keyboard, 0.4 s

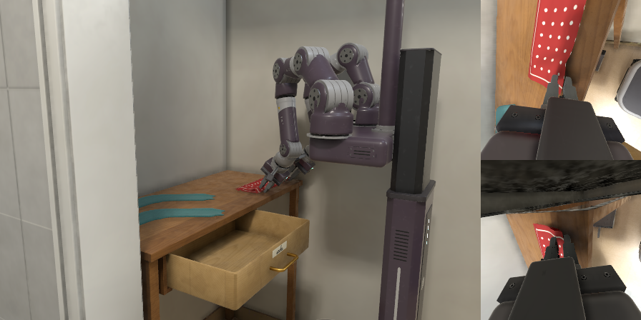R 218 378 1671, -50 74 45, 66 66 -35, 14. L 98 380 1481, -36 76 54, 71 60 -37, 14. Base. Camera 1203, 0 18 98, 100 0 0

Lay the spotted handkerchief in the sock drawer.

R> d14 r18 s9 k4 l5 z13 L> d15 r17 s8 k2 l7 z13
